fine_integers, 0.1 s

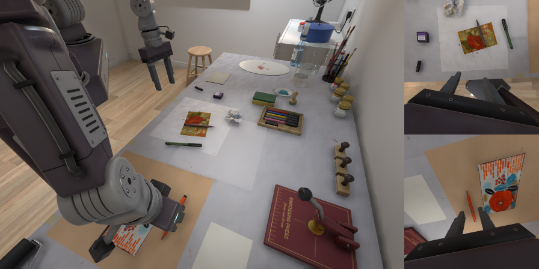R 247 -507 42, 24 26 -94, -72 69 0, 38. L 346 -29 129, 9 -15 -98, -86 -50 0, 60. Camera 257 -728 482, 24 70 -68, 94 -34 -2
24729,-50722,4239,-11048,25745,2005,3787,34630,-2868,12920,26421,-15189,2327,5986

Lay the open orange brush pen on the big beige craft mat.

24558,-50965,9080,-11313,26382,1604,5543,34606,-2829,12939,26415,-15183,2327,5986
